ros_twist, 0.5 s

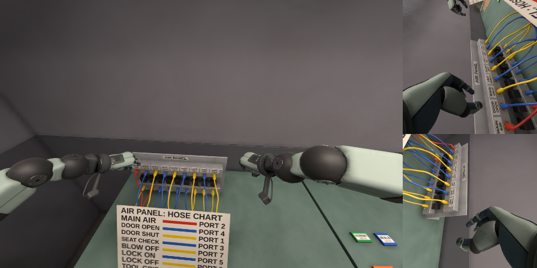R 489 -129 1191, 34 -21 -92, 68 73 8, 17, tips 12 18 104, 13 60 105, 5 36 62, -8 34 55. L 488 328 1161, 50 9 -86, -52 82 -22, 11, tips 13 -23 105, 13 -56 105, 5 -36 63, -8 -34 56. Base. Camera 141 11 1592, 81 9 -58, 11 -99 0

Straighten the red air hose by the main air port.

right_twist: {linear: {x: 0.000, y: 0.000, z: 0.000}, angular: {x: 0.00, y: 0.00, z: 0.00}}
right_gripper: {position: 0.017}
right_thumb: {thumb_x: 0.000, thumb_y: 0.000, thumb_z: 0.000}
right_index: {index_x: 0.000, index_y: 0.000, index_z: 0.000}
right_middle: {middle_x: 0.000, middle_y: 0.000, middle_z: 0.000}
right_ring: {ring_x: 0.000, ring_y: 0.000, ring_z: 0.000}
left_twist: {linear: {x: 0.000, y: 0.060, z: -0.077}, angular: {x: -0.08, y: -0.05, z: -0.24}}
left_gripper: {position: 0.011}
left_thumb: {thumb_x: 0.000, thumb_y: 0.000, thumb_z: 0.000}
left_index: {index_x: 0.000, index_y: 0.000, index_z: 0.000}
left_middle: {middle_x: 0.000, middle_y: 0.000, middle_z: 0.000}
left_ring: {ring_x: 0.000, ring_y: 0.000, ring_z: 0.000}
cmd_vel: {linear: {x: 0.000, y: 0.000}, angular: {z: 0.000}}
